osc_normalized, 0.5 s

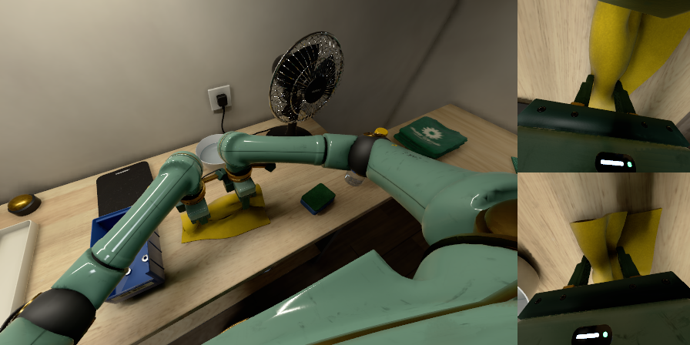R 441 -128 31, 0 1 -100, -100 -1 0, 46. L 439 -1 34, 9 1 -100, -100 0 -9, 36. Base. Head -25 50. Camera 115 -33 555, 58 -27 -77, -42 -91 0

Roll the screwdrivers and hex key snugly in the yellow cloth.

[-0.009, -0.001, 0.232, -0.005, -0.014, 0.004, 0.27, 0.001, 0.001, 0.020, 0.025, -0.003, -0.006, 0.45, 0.000, 0.000, 0.000, 0.000, 0.000]
